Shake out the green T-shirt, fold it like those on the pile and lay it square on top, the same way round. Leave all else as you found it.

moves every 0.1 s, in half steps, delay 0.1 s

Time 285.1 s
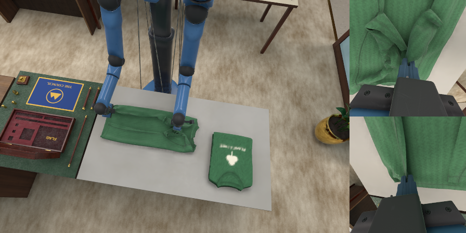C568 R409843399505594535485535408003e427765452 L525837369503598518516482597004e536766437

hold
hold
hold
hold
R499500498 L499500498
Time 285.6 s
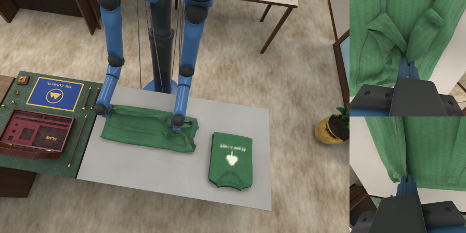C568 R409844399506593535486536408003e427765451 L525838369503598518516481597004e536766436

R499500498503500501500 L500502496503500501500
R498500497 L502502492504500500500
R499500494504500500500 L503504489
R499502494 L502506487504500500500
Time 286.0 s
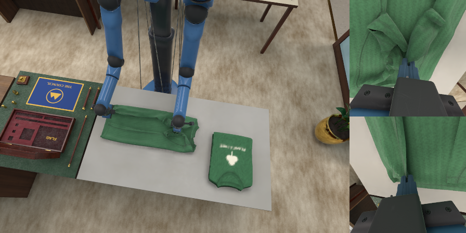C568 R408844398506593536485536408003e426765450 L525838368503598520516480597004e536765433

R499502494504500500500 L504506486504500500500
R499500494504502500500 L504504486504500500500
R499500494504502500500 L505504488504500500500
R497502495504500500500 L504504486503500498500
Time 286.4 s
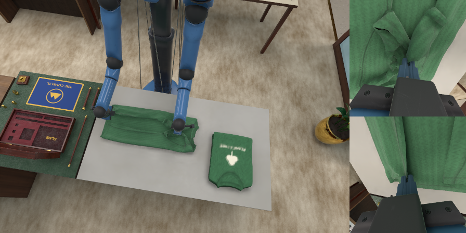C568 R408844397506592539485540409003e425763446 L526840365503597523516477596004e536763428

R499502494 L503504489503500498500
R500502496502500499500 L502504492
R498500497502500499500 L501502495
R499498498 L501500497
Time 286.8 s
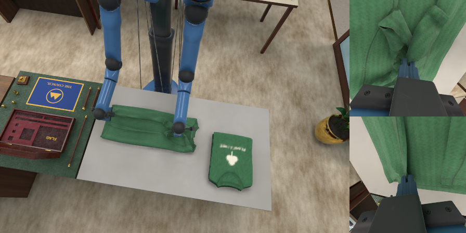C568 R408845395506591541485542410003e424761442 L527841362504597525516474595004e535761423

hold
hold
L500498500503500501500
hold
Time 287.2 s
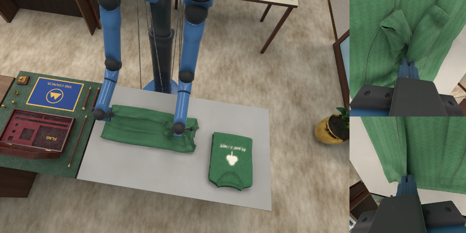C568 R408845395506591542485542411003e424761442 L527841362504597526516474595004e535761423

L500500500
hold
R500500500502500499517 L501500502500500500516
hold
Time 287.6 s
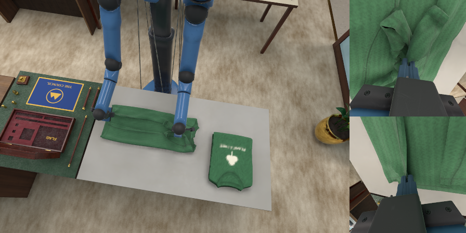C568 R408845395507590542485543411003e424761442 L527841362504596526516474595004e535761423

hold
hold
hold
hold
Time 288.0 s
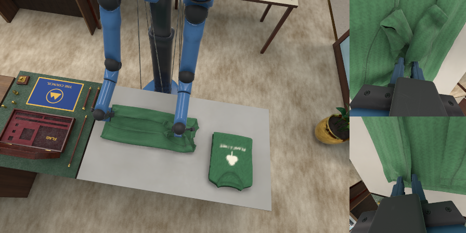C568 R408845395507590542485543411020e424761441 L527841362504596526516474595020e535761423

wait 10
R499500498497500502500 L499498498497500499500
R498500492494500501500 L498498492496500500500
R499498487489500501500 L499500487494500501500
R497498483488500502500 L499500482491500500500
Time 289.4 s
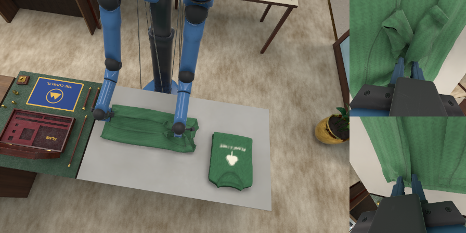C568 R407845394506592539485540409020e424762443 L527841361504597524516476596020e535761423

R498500485485500502500 L496498481489500501500
R498498488483500503500 L496496484489500501500
R499494494481500504500 L499494489489500501500
R499488494480500502500 L500490496489500501500
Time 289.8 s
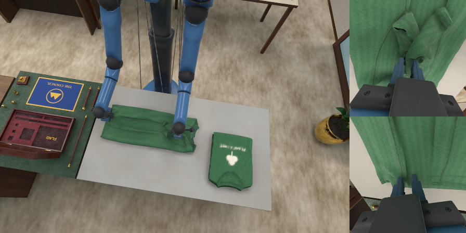C568 R407844391504596528484528405020e426764449 L526841357503599516516483597020e535762424

R498482497483500503500 L499486498489498501500
R498476497483500503500 L497480499489500501500
R496470498481500504500 L495472499489500501500
R496466498481500504500 L493468499489500501500
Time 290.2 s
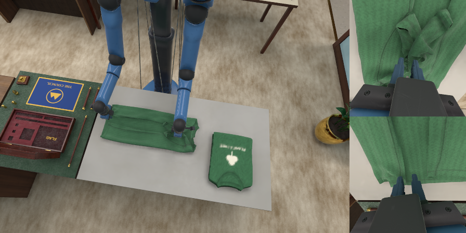C568 R407840390502599514484514402020e428767458 L526837356502600508516492598020e536764430

R497464499485500502500 L493466499490500503500
R497464499487500501500 L493468499492500502500
R499472498489500501500 L496474500494500501500
R500482500492500502500 L497482499
